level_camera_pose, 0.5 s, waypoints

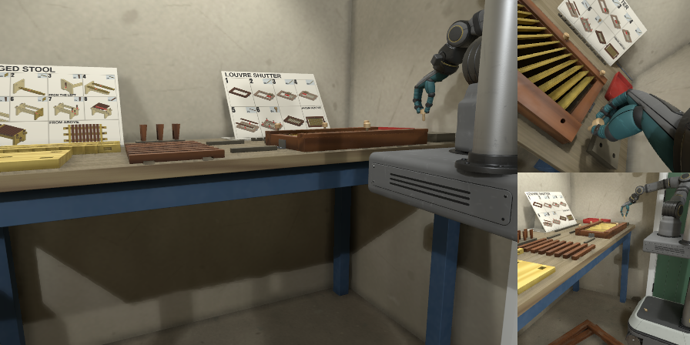R 487 -7 1019, 0 100 0, -32 0 95, 12, tips 13 29 105, 18 54 106, 3 53 106. Base. Camera 893, 0 17 99, 100 2 0
R622498505500600500468500595012t500500500i500500500m500500500 B500500500

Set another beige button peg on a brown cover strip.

R613500499499600500447500585000t500505499i500497499m500498499
